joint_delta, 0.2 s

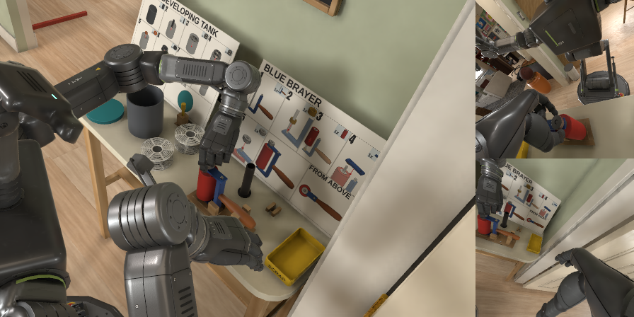R joints 143 64 -70 123 -73 110 -117, 328 -253 308, 0 0 -100, 100 0 0, 96, tips 15 -12 123, 21 106 124, 4 106 125, -13 107 122, -28 104 102. L joints 109 24 -81 71 132 -102 -81, 481 71 148, 0 -1 -100, 76 65 0, 17, tips 16 -24 124, 17 -68 125, 7 -44 64, -10 -41 58, -22 -41 52. Torso joints 182. Base. Camera 141 -525 887, 40 57 -72, 89 -44 15

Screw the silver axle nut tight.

Rt500500500i500500500m500500500r500500500 L500504500506500506510504t499503501i499497500m500501507r500501505l501502504 B500500500
